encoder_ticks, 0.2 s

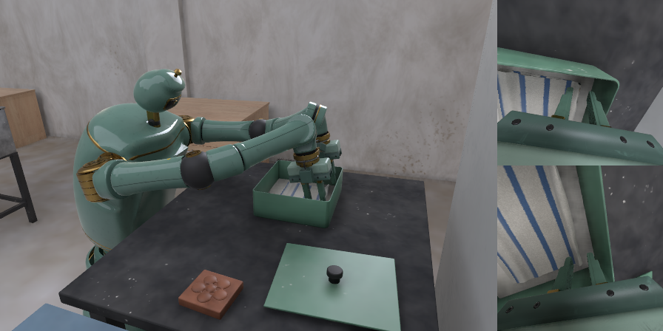R joints 126 6 -87 53 -130 112 -76, 733 -61 56, 23 -1 -97, 97 -7 23, 27. L joints 113 7 -58 54 108 -130 -7, 743 95 56, 24 -2 -97, 97 -6 24, 27. Torso joints 85. Base. Camera 856 -975 546, -31 87 -38, 95 32 -3
3478,2119,1056,2648,569,3320,1180,27,3333,2132,1385,2667,3275,566,1968,27,85,0,0,2048

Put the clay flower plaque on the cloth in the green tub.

3498,2132,1057,2680,570,3333,1192,30,3348,2144,1382,2697,3300,545,1998,30,85,0,0,2048
